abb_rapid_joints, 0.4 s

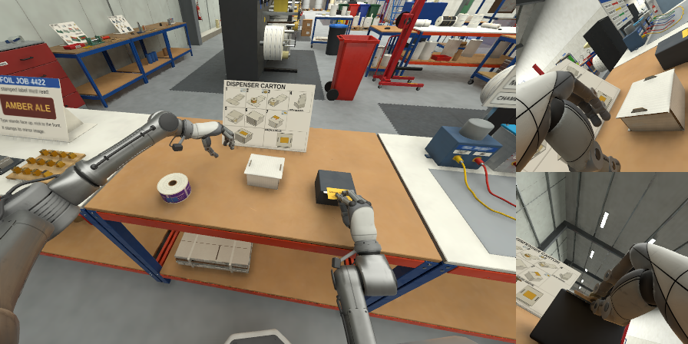R joints -23 0 -2 124 -17 7 18, 497 -313 941, 95 -4 -32, 32 -2 95, 0, tips 17 43 134, 25 55 136, 7 55 135, -11 44 65. L joints 57 42 -44 89 96 -46 -31, 735 60 988, 14 -40 -91, -31 85 -42, 51, tips 11 -5 133, 25 -72 135, 6 -72 136, -10 -56 129. Torso joints 724. Base. Camera 136 -7 1427, 72 -7 -69, -9 -100 0
T_ROB_R: MoveAbsJ [-23.1,-0.2,-2.2,124.0,-16.8,7.1,18.0], vmax, fine, tool0;
T_ROB_R: g_MoveTo 0.0;
T_ROB_R: Set_thumb [17.3,42.9,134.0];
T_ROB_R: Set_index [25.4,55.3,136.1];
T_ROB_R: Set_middle [6.7,54.5,135.1];
T_ROB_R: Set_ring [-10.8,43.7,64.7];
T_ROB_L: MoveAbsJ [56.7,42.5,-44.2,89.1,96.4,-46.2,-31.1], vmax, fine, tool0;
T_ROB_L: g_MoveTo 51.2;
T_ROB_L: Set_thumb [11.1,-4.5,133.4];
T_ROB_L: Set_index [24.9,-71.7,135.2];
T_ROB_L: Set_middle [6.3,-72.2,135.6];
T_ROB_L: Set_ring [-10.2,-56.2,128.7];
Set_torso [724.2];
Set_base [0.0,0.0,0.0];

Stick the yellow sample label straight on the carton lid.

T_ROB_R: MoveAbsJ [-23.0,0.3,-2.8,126.2,-17.5,2.5,18.7], vmax, fine, tool0;
T_ROB_R: Set_thumb [18.1,56.6,129.4];
T_ROB_R: Set_index [23.4,47.5,133.1];
T_ROB_R: Set_middle [6.7,49.8,132.8];
T_ROB_R: Set_ring [-10.8,45.3,60.8];
T_ROB_L: MoveAbsJ [56.7,42.5,-44.2,89.2,96.4,-46.2,-31.0], vmax, fine, tool0;
T_ROB_L: g_MoveTo 51.1;
T_ROB_L: Set_thumb [12.9,-4.5,133.6];
T_ROB_L: Set_index [24.3,-71.8,135.1];
T_ROB_L: Set_middle [6.3,-72.1,135.6];
T_ROB_L: Set_ring [-10.2,-56.5,129.1];
